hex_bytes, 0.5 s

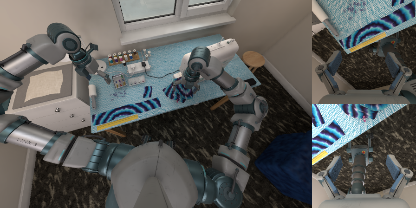R 156 501 296, 0 100 0, 98 0 -22, 96. L -285 438 316, 0 100 0, 98 0 -22, 96. Camera 1533, 0 92 39, 100 0 0

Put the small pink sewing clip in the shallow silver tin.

68D93F7998008008000007977429C27FC7F57E4000
